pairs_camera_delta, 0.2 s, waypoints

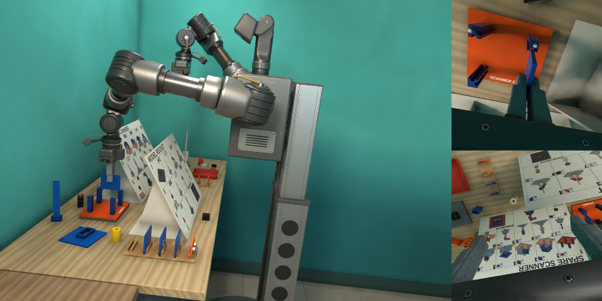R -182 -242 1404, -10 97 22, -4 22 -97, 110. L -424 102 1260, -10 97 23, 4 -23 97, 4. Base. Camera 546, 10 -97 -23

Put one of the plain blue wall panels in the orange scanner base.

R: position x=+0 y=+0 z=+0 | L: position x=-1 y=+8 z=+2 rotation rx=+0.0 ry=+0.0 rz=+0.1 grip=-4 | base forward=+0 left=+0 turn_left=+0.0
